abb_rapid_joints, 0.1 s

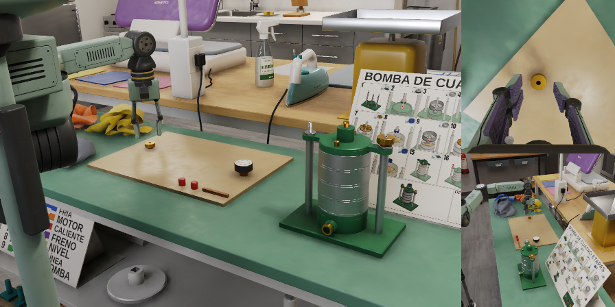R joints -70 97 87 84 83 94 120, 738 266 64, 0 0 -100, 71 -70 0, 48. Torso joints 619. Base. Camera -210 -719 495, 75 55 -36, 58 -81 -4
MoveAbsJ [-69.7,96.9,87.0,84.0,83.4,93.9,120.0], vmax, fine, tool0;
g_MoveTo 48.2;
Set_torso [618.6];
Set_base [0.0,0.0,0.0];

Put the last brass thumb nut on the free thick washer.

MoveAbsJ [-69.8,96.9,87.0,84.1,83.5,93.7,119.9], vmax, fine, tool0;
